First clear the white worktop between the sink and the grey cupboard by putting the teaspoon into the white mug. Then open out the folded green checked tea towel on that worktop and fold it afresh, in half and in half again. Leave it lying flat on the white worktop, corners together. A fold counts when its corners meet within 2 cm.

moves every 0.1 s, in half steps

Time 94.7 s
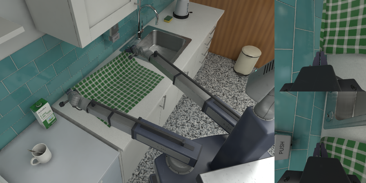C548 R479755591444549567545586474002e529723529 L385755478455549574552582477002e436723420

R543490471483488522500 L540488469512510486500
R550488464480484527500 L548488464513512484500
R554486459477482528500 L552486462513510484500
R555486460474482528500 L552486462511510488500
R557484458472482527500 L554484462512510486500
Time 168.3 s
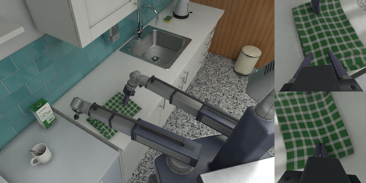C548 R477781471467593482454500589004e518723467 L440779443537589527559500419055e438723414

L493516500490502515500
L480508487494500508500
L465502477
L458500470499500502500
L454500467
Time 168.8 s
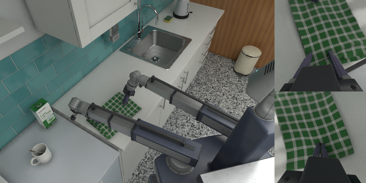C548 R477781471467593482454500589004e518723467 L433781438533592523558500419055e436723414

L456498468
L456498468
L458498470
L461498472500500500500
L473488480506500492500
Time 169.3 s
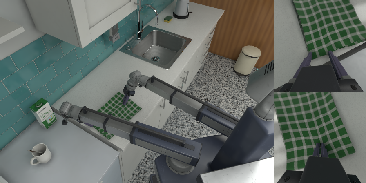C548 R477781471467593482454500589004e518723467 L423781431533591524558500419055e426723408

L486478488514500486500
L495468497522498481500
L500464500527496484500
L503464502529496488500
L502466501529496493500
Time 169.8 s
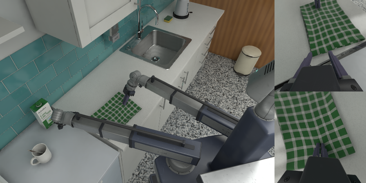C548 R477781471467593482454500589004e518723467 L421773430543580542560509421055e419723397

L502476501519496496500
hold
hold
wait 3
R502492501497500508500
R500482500492500516505
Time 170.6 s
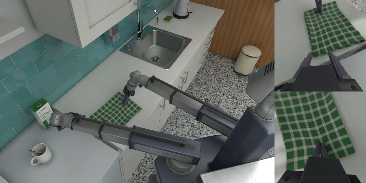C548 R477781471465592482454500589004e519723467 L421771430544576548562513423055e418723393

R499470497486500524500
R499460490483502529511
R490458465481506528500
R479460433482512524507 L502496501
R470466408483516518500
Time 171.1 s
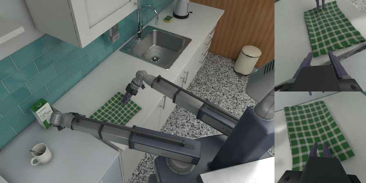C548 R475773464446580472457503590021e528723466 L421771430544576548562513423055e418723393

R468474400487518513505
R468480397489520509500
R468482400491520506505
R468486400491518503500
R467490399487518501503
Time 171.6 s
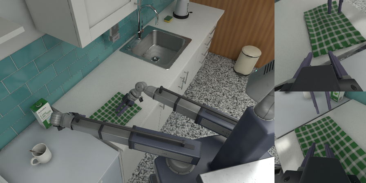C548 R466769439436573475472509596031e528723442 L421771430544576548562513422055e418723394

R468494397487518498500
R468496400488518497504
R468496400489518498500
R467496401489518498500
R473496417492514497500
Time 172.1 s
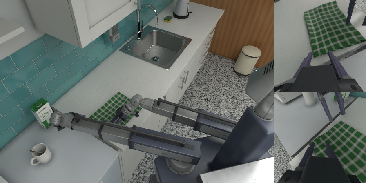C548 R458769414434572478488519597038e523723419 L421771430544576548562513423055e418723394

R481496439494510498500
R491496467496506499500
hold
hold
hold
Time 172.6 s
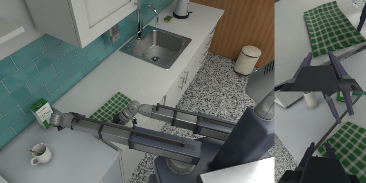C548 R455768406434572479493522597038e521723412 L421771430544576548562513423055e418723394

hold
R518492512498500503506 L504492493504496501503
R536486526494500506515 L509488487509492501508
R559478544492502509500 L514482476509490497500
R575474557491504513521 L516480472507490490510
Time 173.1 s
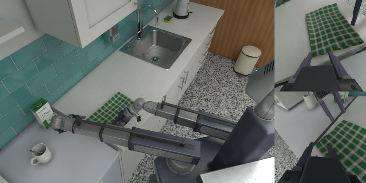C548 R463766412430568477492526596051e527723416 L423770426542573553566516426060e421723389

R585476564492504512500 L513480473503492488500
R585482566494502508510 L511484476502494489503
R584486568498502506500 L512486479501496491500
R585490571501504506505 L512488479502496494500
R585492571504506505500 L513488477503494495500
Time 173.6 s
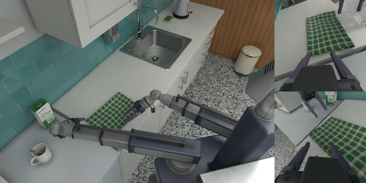C548 R484762429425562477493528596070e550723429 L425767420545569557571512430067e422723381

R585492571504506505505 L513490473502492497503
R585494571507506504500 L514490471504490498500
R585494574507504504503 L515490467503490499500
R584496575505504503500 L517492463507486504500
R582496576 L519492460511484509504
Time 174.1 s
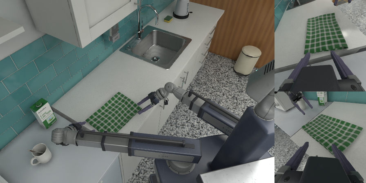C548 R504761446422560483496523597078e569723439 L429765412539566564577515438074e428723371

R578496578499502502500 L523490455511482509500
R577498580 L522490452507484507503
R574498583 L522490452505484503500
R573500585 L522492450504486501500
R571500585 L523492451504486498500
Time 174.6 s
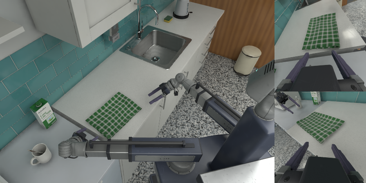C548 R522761466422560483497524597078e584723455 L434763400527564572584522450077e441723357

R567500583 L522492452504488498503
R557500569 L519492460502490497500
R543500550 L514494471501494496500
R524500528 L508496484
hold
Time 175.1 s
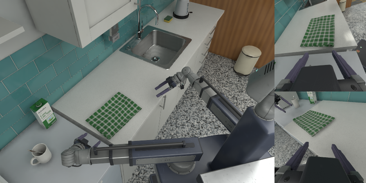C548 R533761479422560483497524597078e593723468 L437762393524562575587520456080e447723348

L503498499500500500500
hold
L502498501
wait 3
R503498502
hold
hold
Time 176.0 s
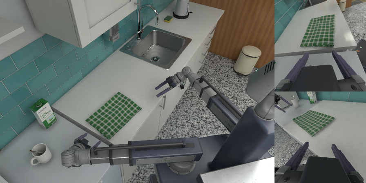C548 R533761479422560483497524597078e593723468 L437762393524562575587520456080e447723348

hold
hold
hold
hold
hold
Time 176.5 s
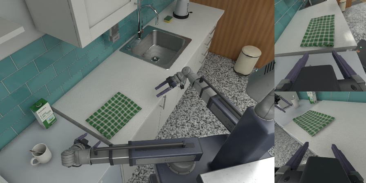C548 R533761479422560483497524597078e593723468 L437762393524562575587520456080e447723348

hold
hold
hold
hold
hold
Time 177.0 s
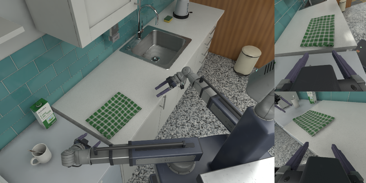C548 R533761479422560483497524597078e593723468 L437762393524562575587520456080e447723348

done
